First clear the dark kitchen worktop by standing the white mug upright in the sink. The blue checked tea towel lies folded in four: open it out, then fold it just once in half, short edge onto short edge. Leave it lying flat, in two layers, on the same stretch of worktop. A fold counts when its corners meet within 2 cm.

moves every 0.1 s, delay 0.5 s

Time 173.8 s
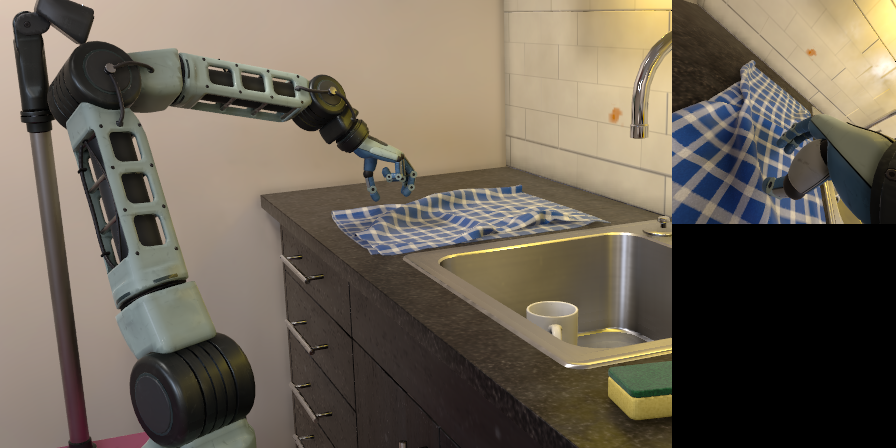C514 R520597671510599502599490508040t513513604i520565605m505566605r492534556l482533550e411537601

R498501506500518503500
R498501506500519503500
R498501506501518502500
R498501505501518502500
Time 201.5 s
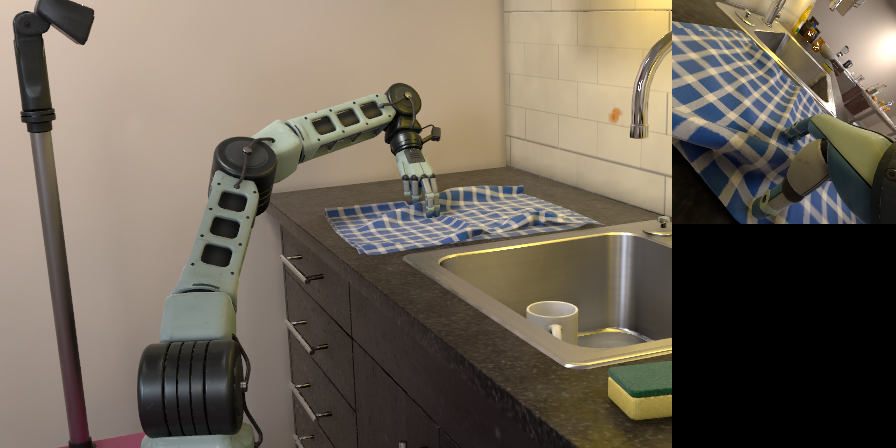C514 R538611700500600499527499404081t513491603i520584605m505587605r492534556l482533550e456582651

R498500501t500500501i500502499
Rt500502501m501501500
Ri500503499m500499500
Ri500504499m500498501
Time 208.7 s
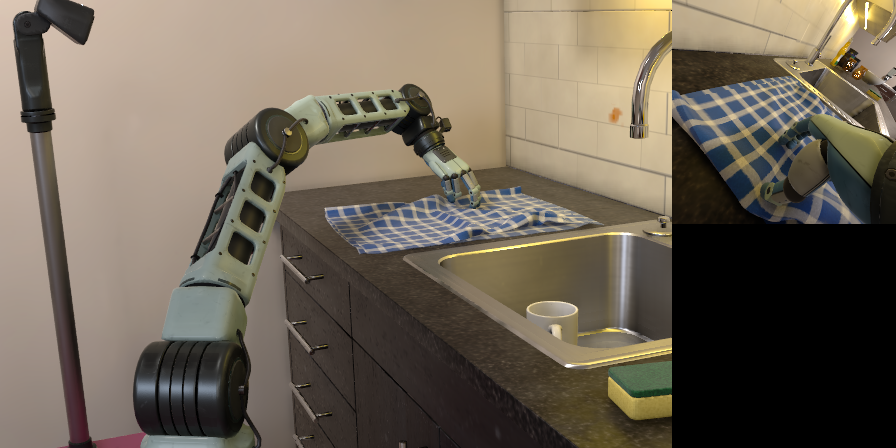C514 R558610709517598512556501417058t512506604i520573605m505579605r492534555l482533550e468569641

R497500503500500499500m499504499
Rt500490497i500505500m499506500
R497500502
R497499502t500493497i500504499m500505500
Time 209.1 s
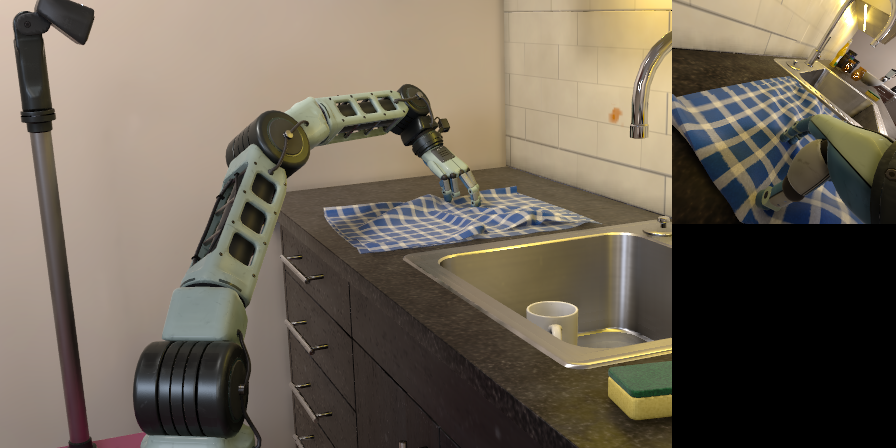C514 R557611710517598511556500417075t513496605i520579605m506586605r492534555l482533550e469570642

R497499502499500500500t500496498
R498499502m500501500
R499498501t500501500m500498501
R499496500t500503501m500496501
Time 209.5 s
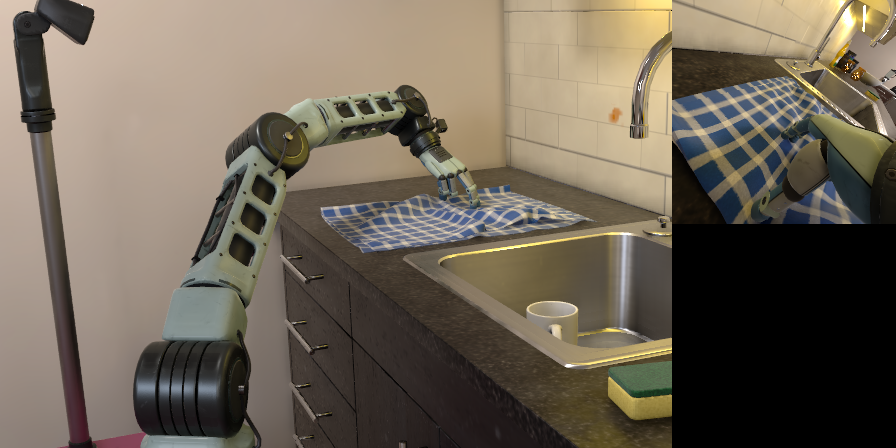C514 R556611711518598511556499417081t513488603i520586605m505590605r492534555l482533550e469571643

R499489499t500504501m500496500
R499483499t499504502m500497500
R499486498t500504502
hold
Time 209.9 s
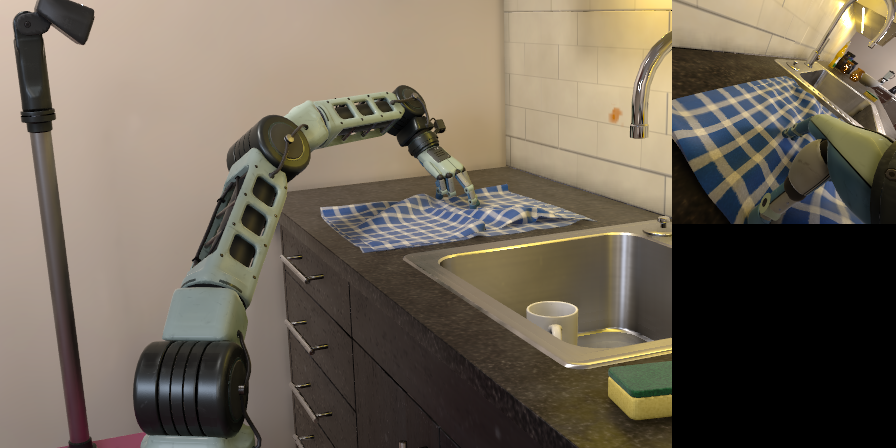C514 R556611712518598510556499417081t513483601i520587605m505594605r492534555l482533550e469572643

hold
hold
R507484490500498500500t500508501i500492500m500492500
R514471481499495500500t500516501i500488500m500488500
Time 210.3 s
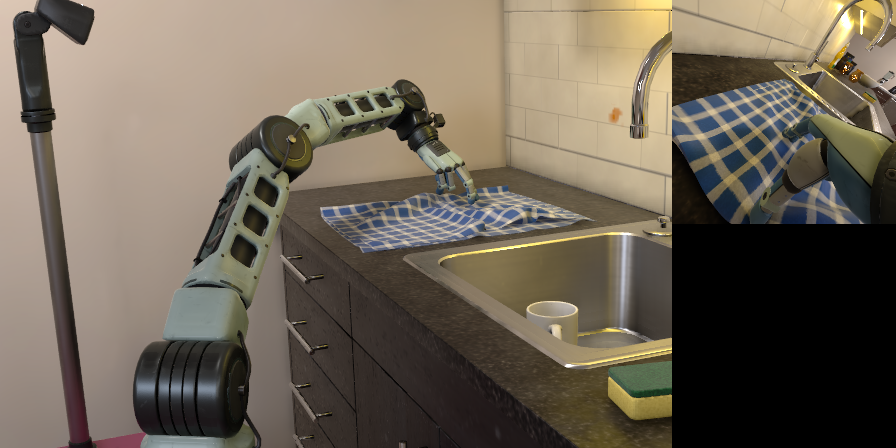C514 R555606712518598510556499417081t513488603i520587605m505589605r492534555l482533550e470572643

R516475478499490500500i500489500m500488500
R514489481498484500500
R514495480497481500500t500509500i500494500m500494500r500500499l500500499
R515498480497481500500t500503500i500497500m500497500r500499500
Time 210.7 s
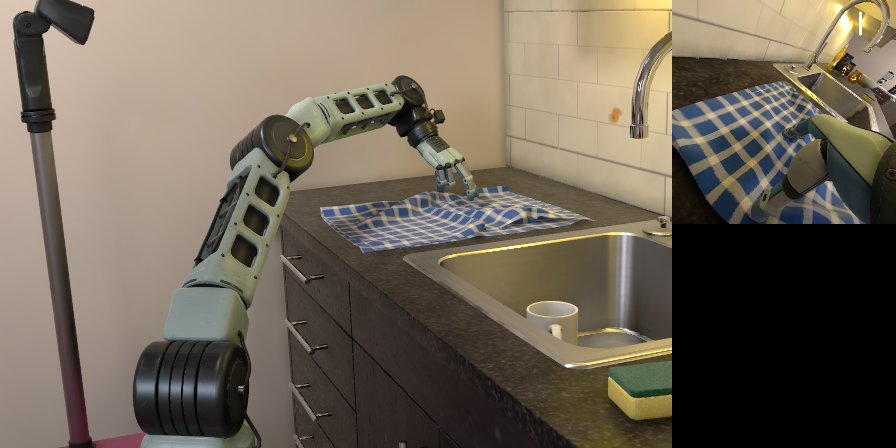C514 R557604711517598510557498418081t513492604i520585606m505587605r492534556l482533550e471571642

R516499480497482500500t500507500i500498500m500497500r500500499
R516499479497482501500t500498500m500498500r500500501l501500500
R517498479497481501500
R516498479498481500500
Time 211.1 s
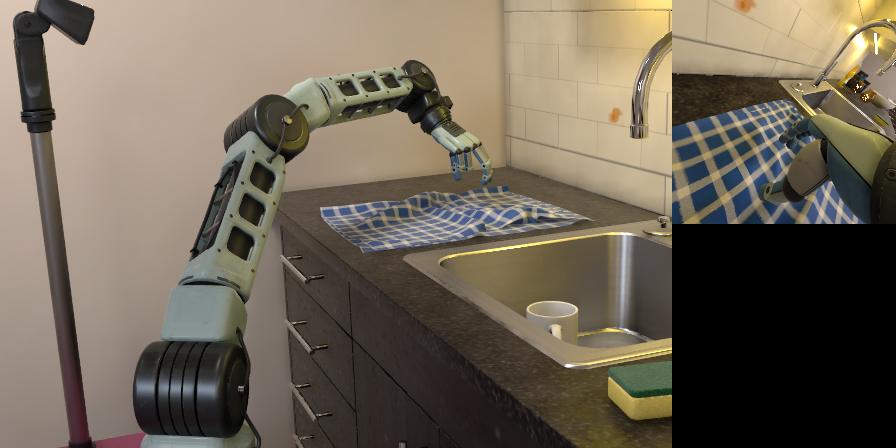C514 R564597702515598511573496432054t513507604i520573606m505574605r492534555l482533550e468559634

R516499480498481500500
R516499480497481500500
R516499480497482500500
R516498480498482501500
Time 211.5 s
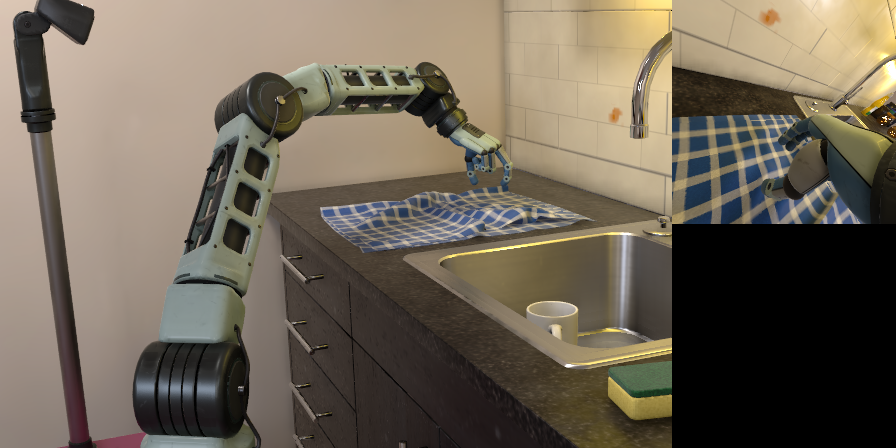C514 R571598694511599509590495456050t513509605i520571605m505571605r492534556l482533550e468550624

R516499480497481501500
R515499480497482500500
R516499480498482500500
R516499480498481501500
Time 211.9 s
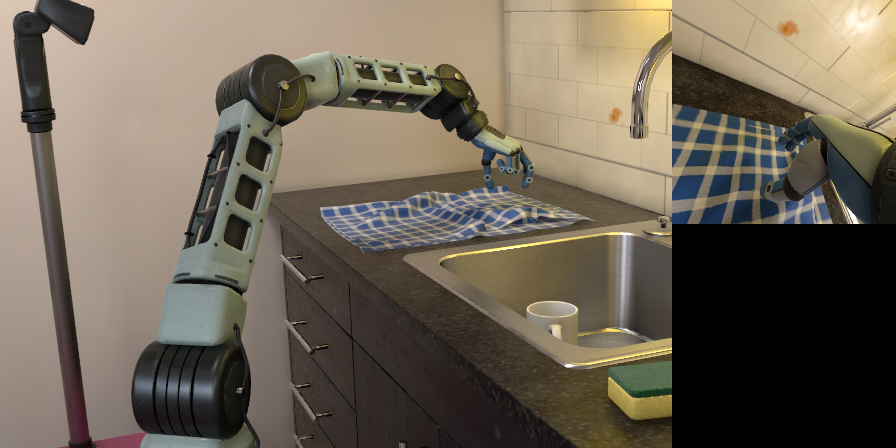C514 R579598685508599508598494484051t513508605i520571605m505571605r492534556l482533550e471543614

R515499480497481501500
R515500480497482501500
R514503480498483501500
R513506479498485500500
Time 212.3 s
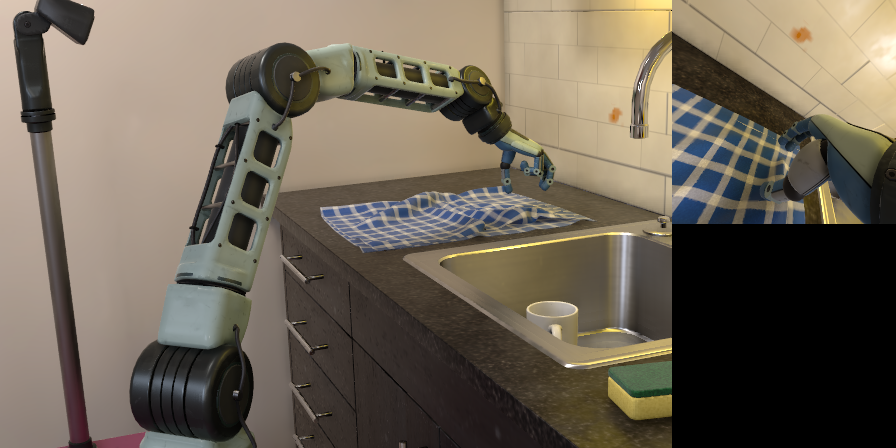C514 R586598677505600505599494512051t513508605i520571605m505571605r492534556l482533550e478538603

R511512476499492500500
R509516476500497500500
R505511484
hold
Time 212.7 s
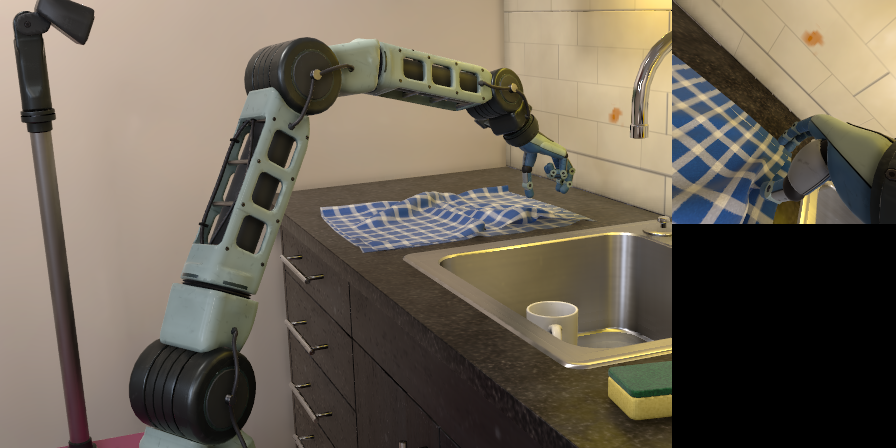C514 R593599668502600502592497540051t513508605i520571605m505571605r492534556l482533550e486536593

hold
hold
hold
hold
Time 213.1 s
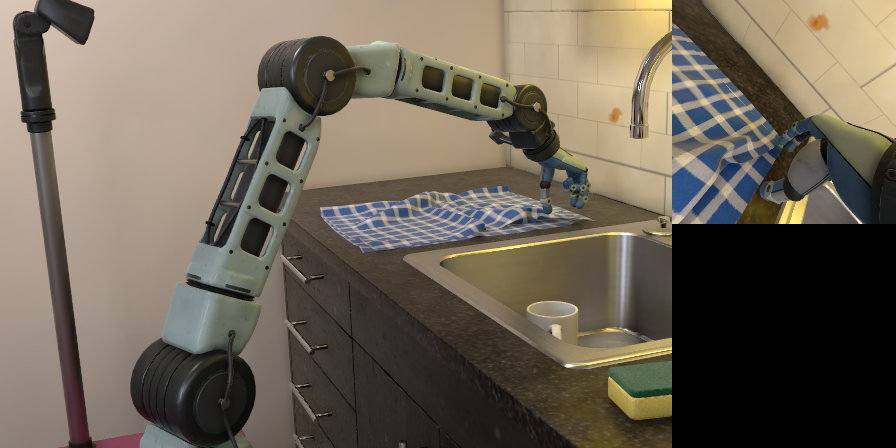C514 R597605659502600501588497547051t513508605i520571605m505571605r492534556l482533550e490535587

hold
R498498501
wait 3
R501503508500496500500
R502508516500491500500
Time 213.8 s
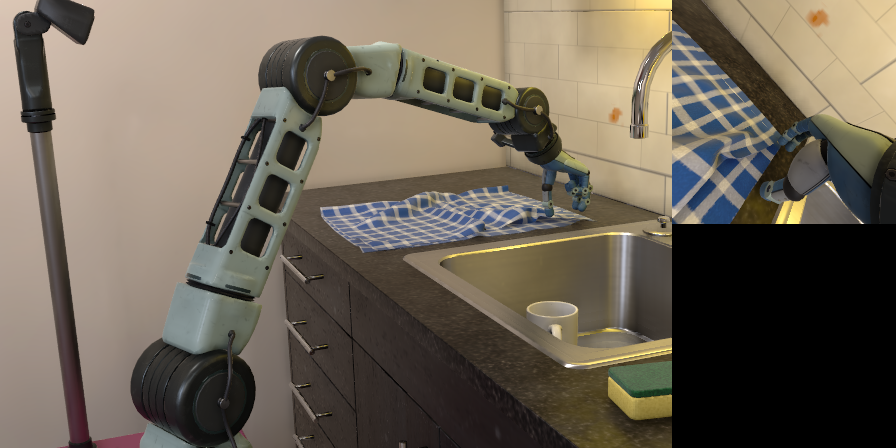C514 R597605659502600501588497547051t513508605i520571605m505571605r492534556l482533550e490535587

R502510514500491500500
R500509508500495500500
R499508504500498500500
R499508501
R500504500
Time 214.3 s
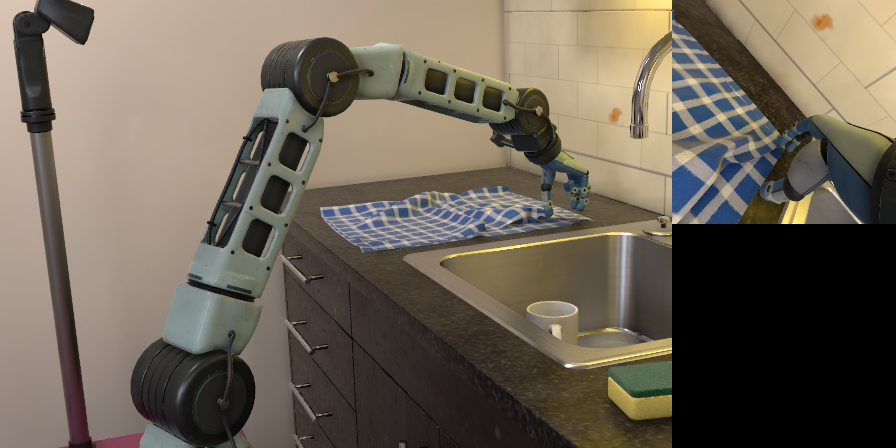C514 R598607663502600501585497553051t513508605i520571605m505571605r492534556l482533550e492536588

hold
hold
Rt500501500
hold
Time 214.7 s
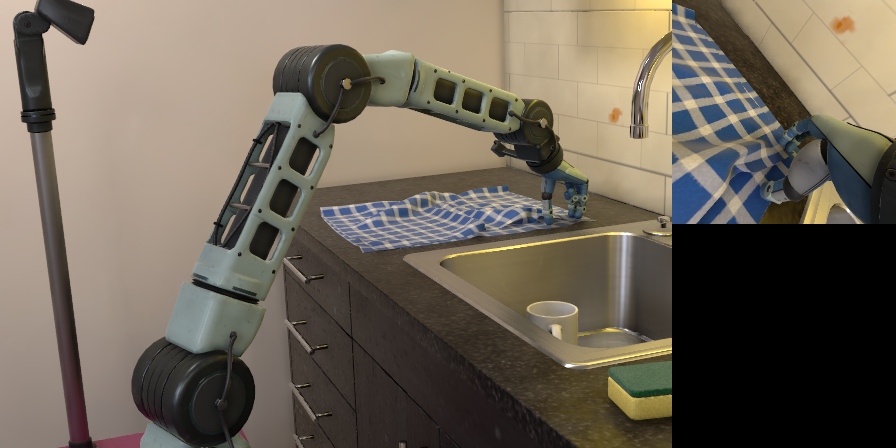C514 R598610666502600501582497557051t513508604i520571605m505571605r492534556l482533550e495538588

hold
R499501499499500501500m501501500
R499501499499500502500t499500500i500502500m501502500
R500501499499503501500t499499500m501503500
R501501499499506500500t500497500i500504499m500504500
R502501499500507500500i499504500m500505501
R502501499500507501500t500496500i499505500m500506501
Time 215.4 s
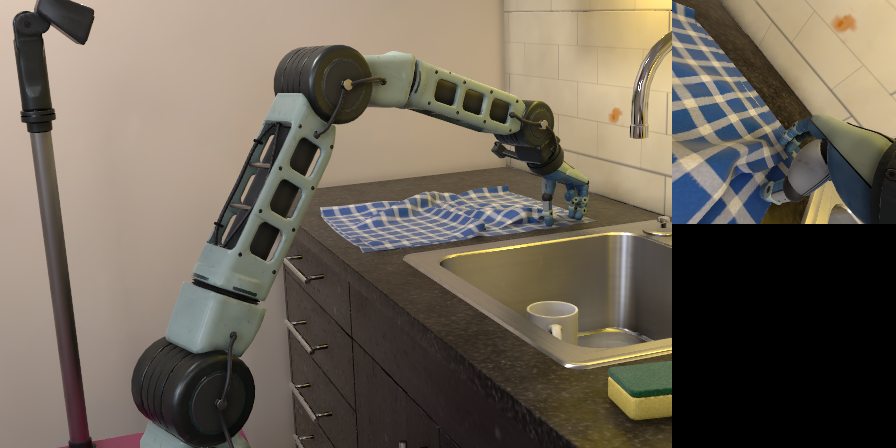C514 R598611666502600501582498557051t513507604i520571605m505571605r492534556l482533550e495538589

R502501498500507501500t500496500i499505500m500506501
R502501499500507500500t500495500i500505500m499507501
R502501498499506500500i500505499m499507500
R502501498499506501500t500496500i500503500m499509500
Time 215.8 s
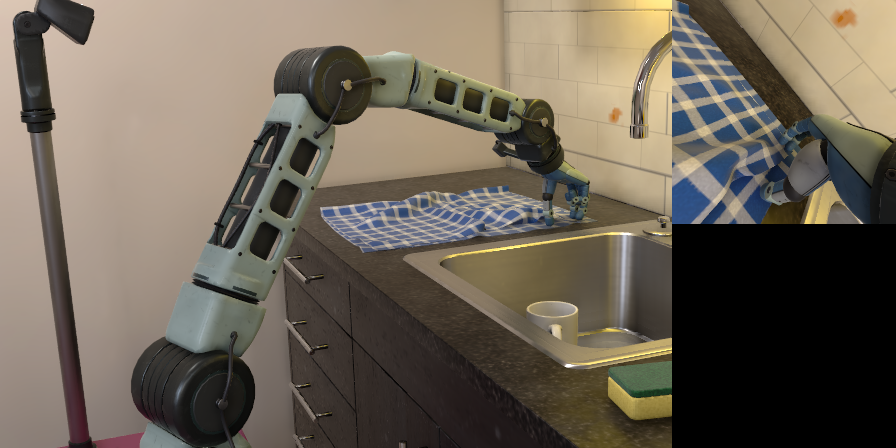C514 R599611666501600500585499552054t512506604i520573605m506573605r492534556l482533550e494539591

R502501498500506501500i500501500m499508500
R502501499500505500500i500499500
hold
hold
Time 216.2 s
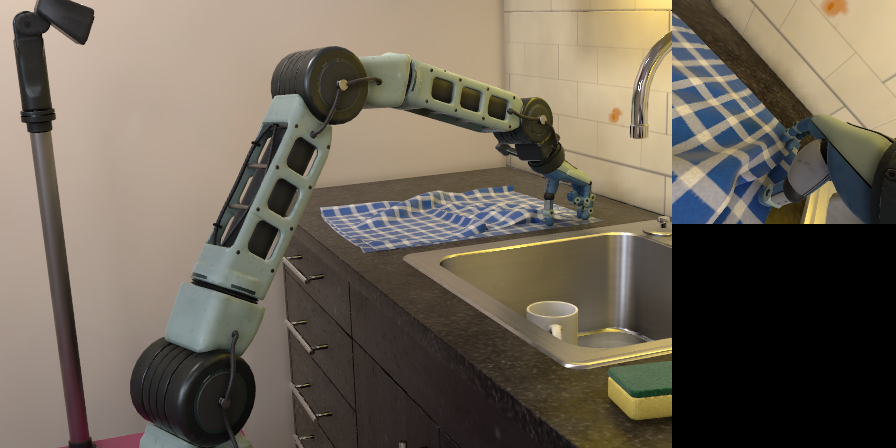C514 R600611665501600501590499543064t512502604i519579605m506577605r492534556l482533550e493539594

R499498499
R499494499t501500500m499502501
R499486499m500500501
R499480499m500496500
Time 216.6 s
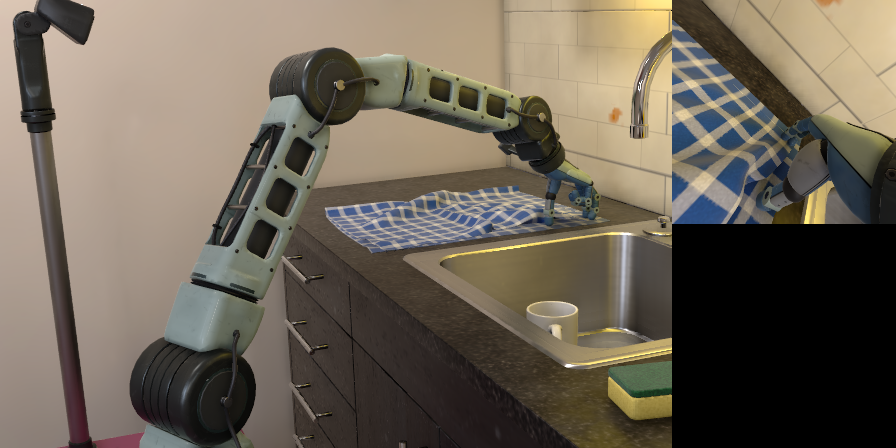C514 R601611665501600500593499537071t512498604i519581605m505583605r492534556l482533550e493540596

R499486500
R499494500m500497499
hold
hold
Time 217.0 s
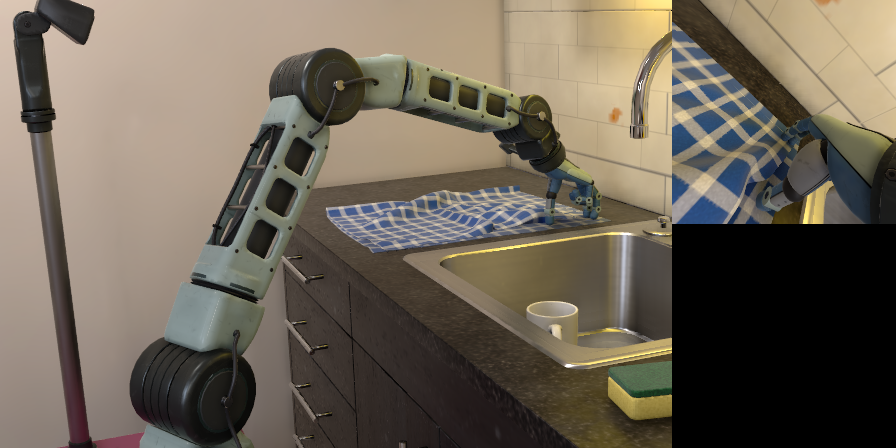C514 R601609665500600500593500537072t513498604i519580605m505585606r492534556l482533550e492540596

hold
hold
R481486494500501500500t500501500i501498500m500498500
R462475488500502500500
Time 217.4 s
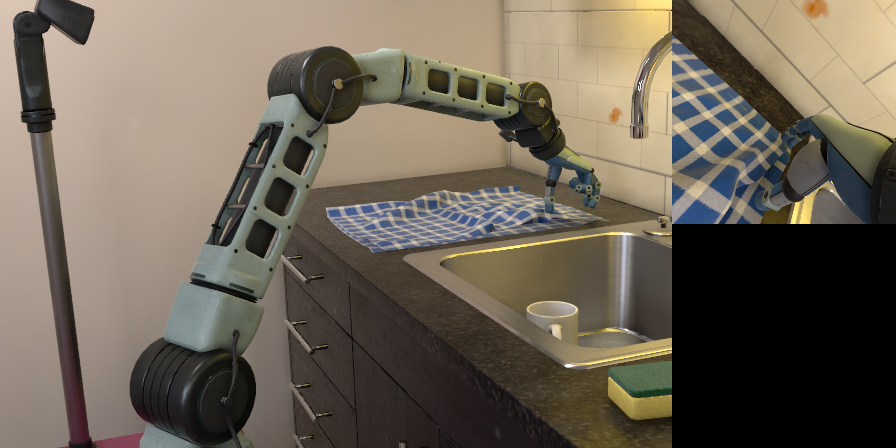C514 R601605665500600500593500537069t513499604i519580605m505580605r492534556l482533550e492540595

R451478484500504500500
R450493483500506500500
R448497484500507500500
R449499484500508500500
R448500483500508501500
R449501483499507501500
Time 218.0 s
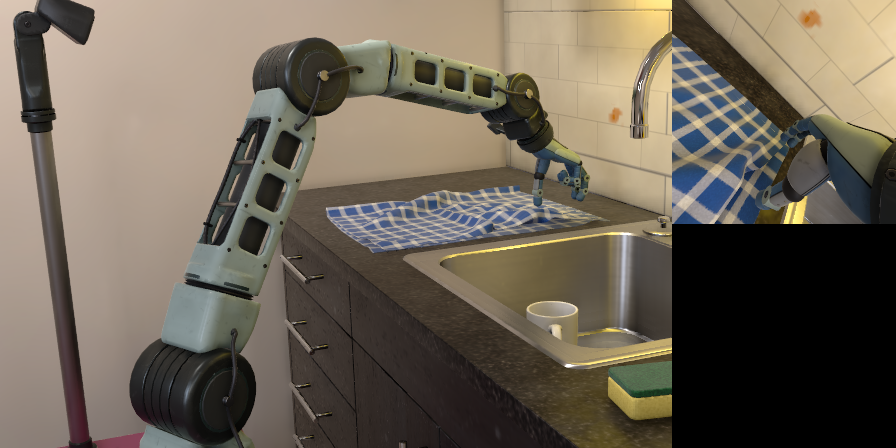C514 R590598662500600500594500534067t513499604i520578605m505579605r492534556l482533550e480532589

R454504485499505500500
R459508487500503500500
R465512489
R469513491
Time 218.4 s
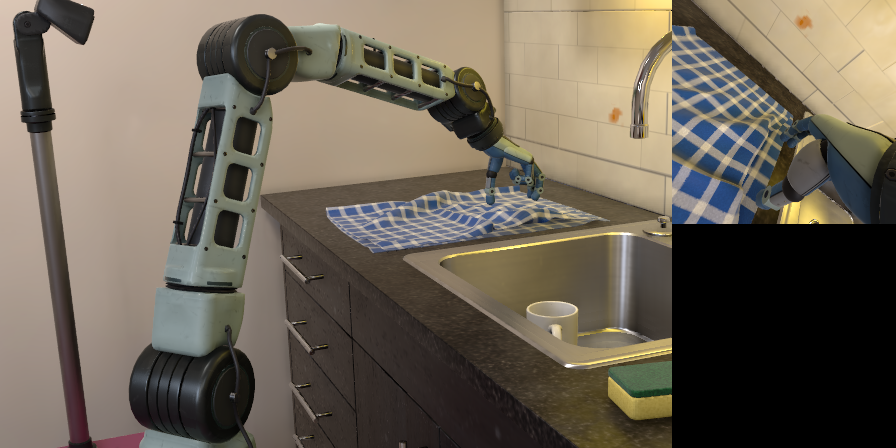C514 R568598654500600501597499524066t513500604i520578605m505579605r492534556l482533550e463524578

R481507495
R493502498
hold
hold
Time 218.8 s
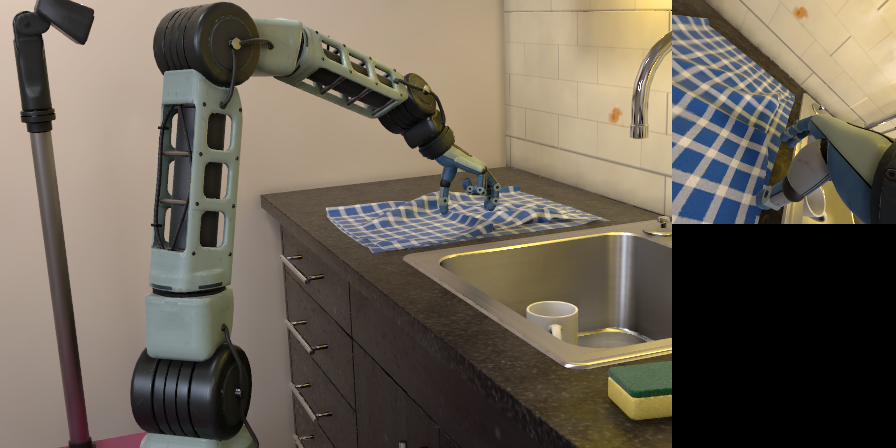C514 R549601648500600500599500517066t513500604i520578605m505579605r492534556l482533550e455521566

R507501500507499501500
R514504499514497503500
R517505498516496503500
R517505499516496502500
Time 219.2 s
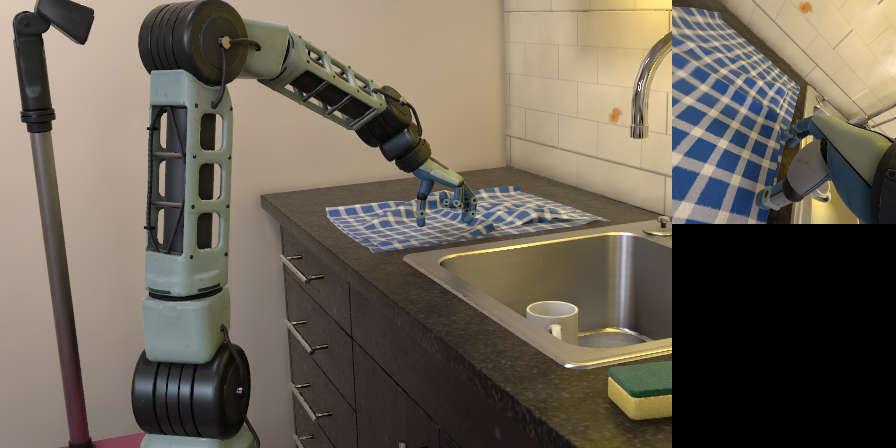C514 R542604646500600500599500517066t513500604i520578605m505579605r492534556l482533550e454520563

R511506500510497501500
R504507499504499500500
R500508500
R500508499
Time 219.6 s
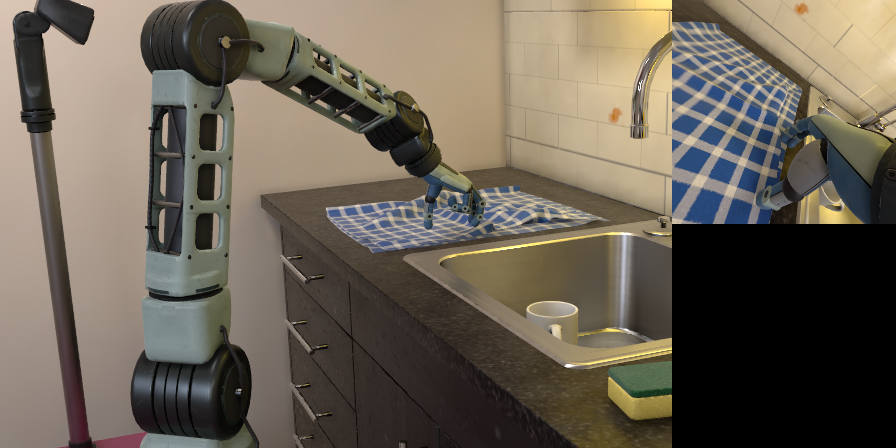C514 R547606646496599516598500521066t513500604i520578605m505579605r492534556l482533550e455520562

R500505500
R499502500
hold
Rt499501500m500501501
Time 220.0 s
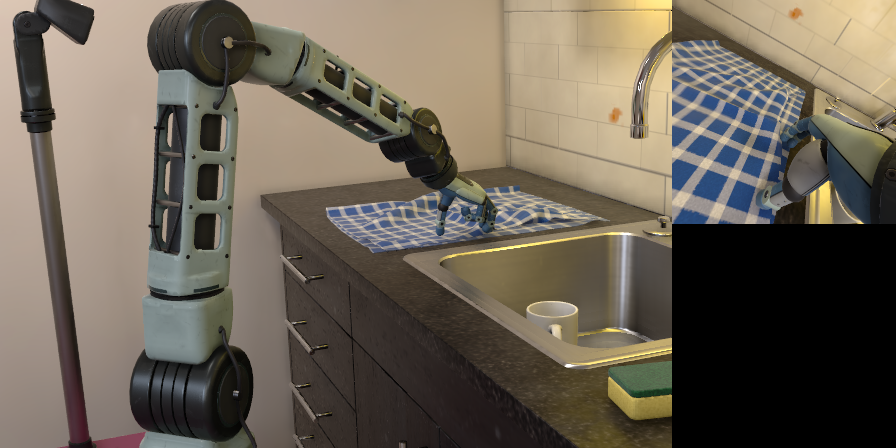C514 R550609646495597525597499523066t513500604i520578605m505579605r492534556l482533550e457521563

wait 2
R499501500500500501500t499499500i500502500m501503501
R498502500m501504501
R497502499t499497500i500503500m500505500
R496502499t499496500i499503500m500506500
R496502500t500495500i499503501m499506501
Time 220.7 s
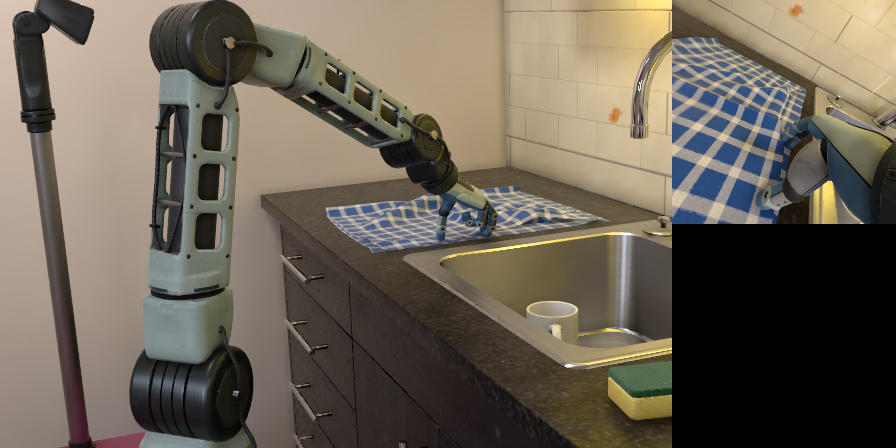C514 R551610646495597525597499523066t513499604i520578605m505578605r492534556l482533550e457521564

R496502500500501500500t500494499i500503500m499508500
R496502499t500494498i500503500m499508500
R496502500t500494498i500503500m499509500
R496502500t499493498i500503500m499509500
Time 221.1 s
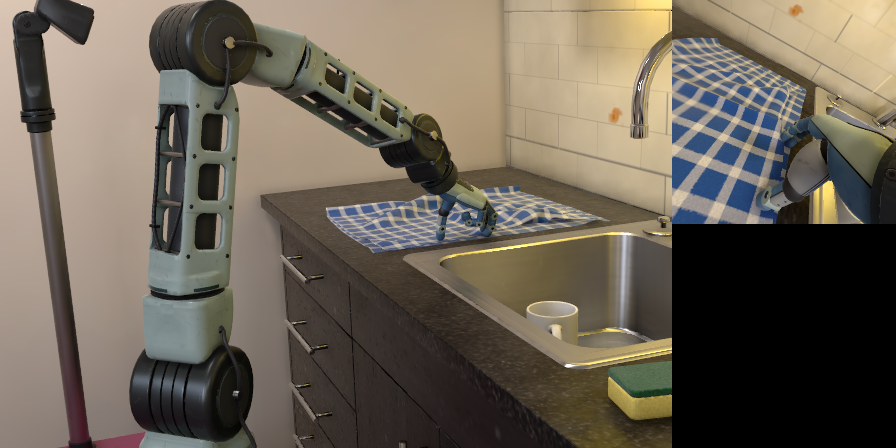C514 R550610646495597526597499523070t512498605i520581605m506581605r492534556l482533550e457521563

R496502500t499494497i500503499m499508499
R496502499499501500500t500496498
Rm498503500
Rt502500500m498500500
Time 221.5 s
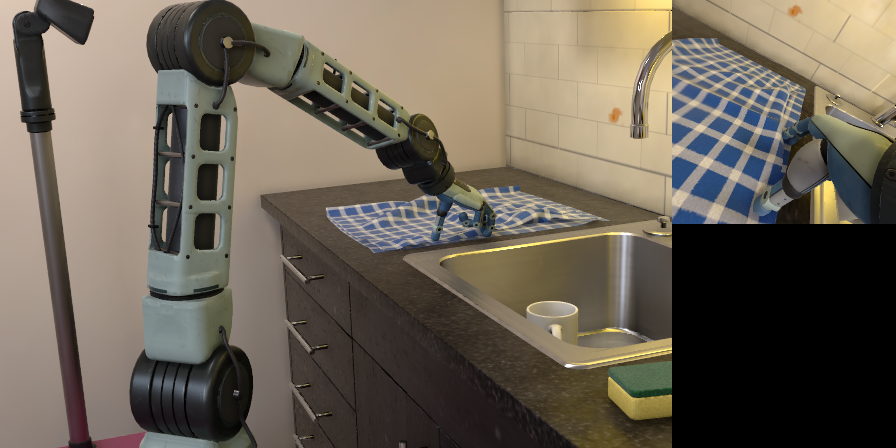C514 R549610646496596526598499522081t513493604i520586605m506587605r492534556l482533550e456520563

Rt502502501m498498501
Rt502503502m498497501
R499500500500500501500t501503502m498496501
Rm498495501
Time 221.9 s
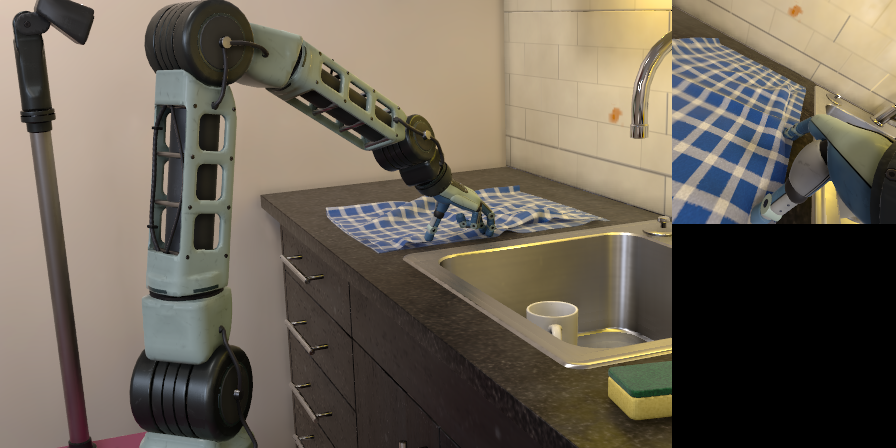C514 R548611646496597526598498522081t512487602i520587605m506594605r492534556l482533550e456520562

Rt498502501m498495501
Rm498494501
R498498500t497502500m498494501
R499493500m499494501
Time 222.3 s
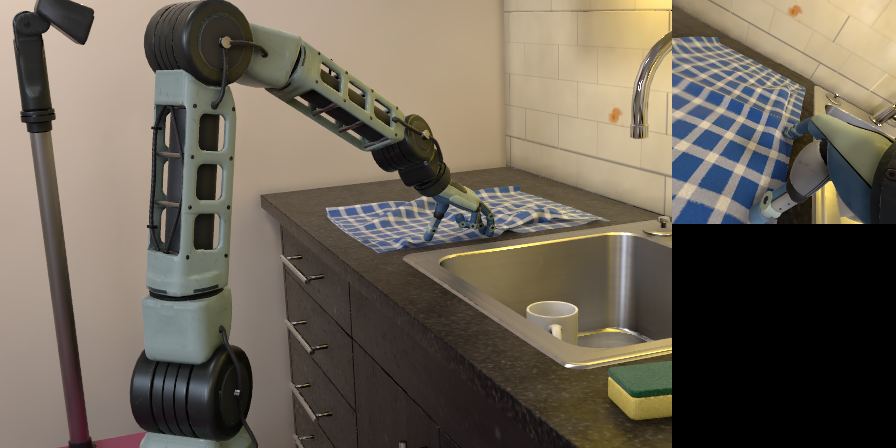C514 R548611646496597526598498521081t515487602i520587605m506595605r492534556l482533550e456520562

R501480500m499495501
R504469501t501500500m501500500
R502477501
Rm501502499
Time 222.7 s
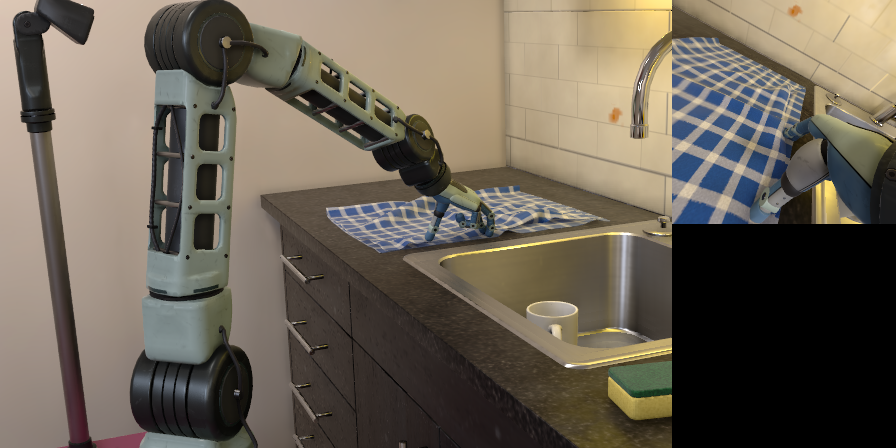C514 R548611646496597526598498521081t514489603i520588605m505592605r492534556l482533550e456520562

hold
Rm501501500
hold
hold
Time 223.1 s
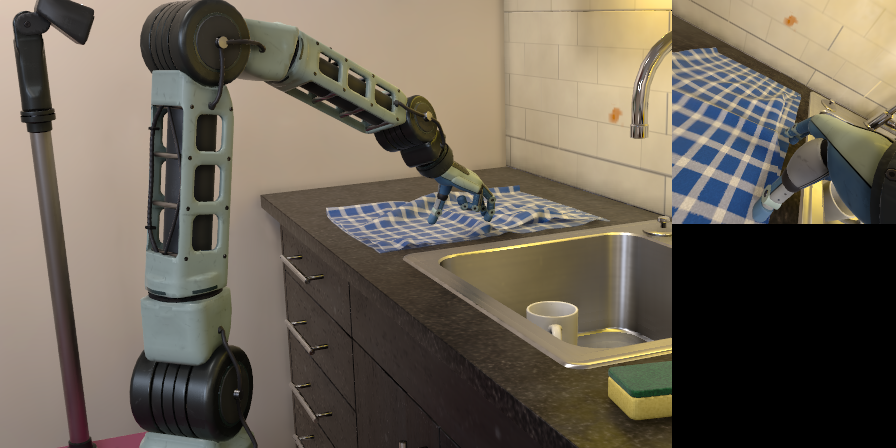C514 R549601646496597526598499521081t513490603i520588605m504588606r492534556l482533550e455520560

R500499499
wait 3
R519492506t500510502i500491501m500492500
R539486512499499499500t500513502i500488501m500488500
R546490516496494498500m500488500e523509538
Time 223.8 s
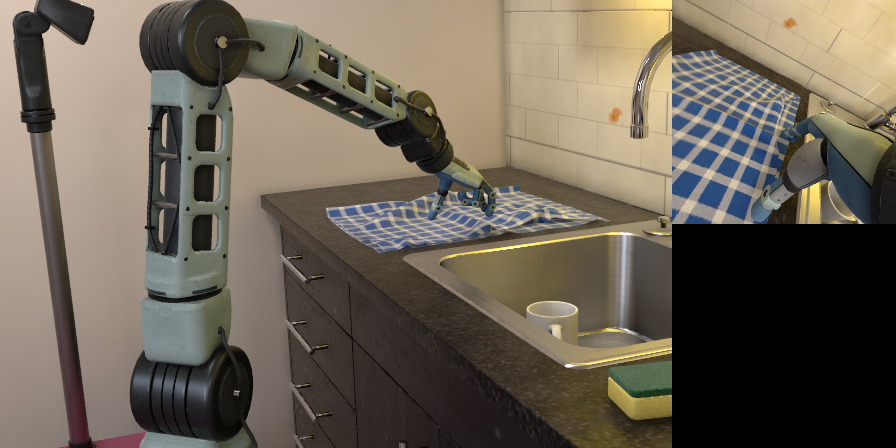C514 R549601646496597526598499521081t513490603i520588605m506590605r492534556l482533550e455520559

R546495517493489497500i500496498m500488500
R547499518492487496500t500504500i500494499m500495500
R547501517492487495500i500497499m500495500
R547502518492487495500t499502498i500496500m500497500
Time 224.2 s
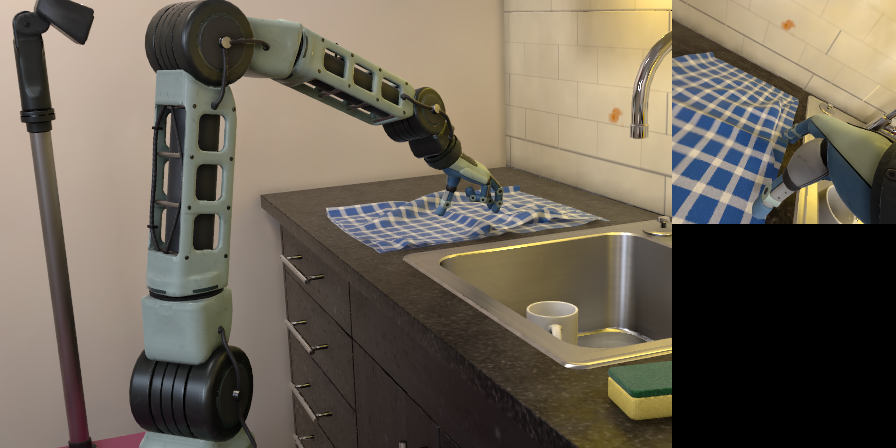C514 R558599649496597525598499522071t513497604i520579607m506582605r492534556l482533550e459521566

R546502518492487496500t499497500
R543505516493488496500t500510500i500491500m500492499r500500498l500500499
R537509513495491497500t500503500i500499500m500499500r500500499l500500501
R528513510497495498500t500500499l500500501
